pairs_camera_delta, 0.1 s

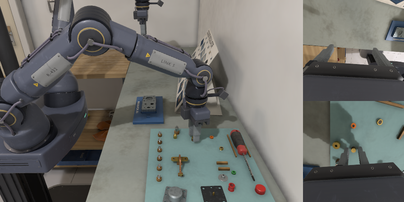R 143 114 770, 4 88 47, 24 45 -86, 26. L -38 -335 1157, 4 88 47, -2 47 -88, 110. Base. Camera 1350, -4 -88 -47

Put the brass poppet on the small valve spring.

R: position x=-1 y=+0 z=-1 rotation rx=+0.0 ry=+0.1 rz=+0.0 grip=-9 | L: position x=+0 y=+0 z=+0 | base forward=+0 left=+0 turn_left=+0.0
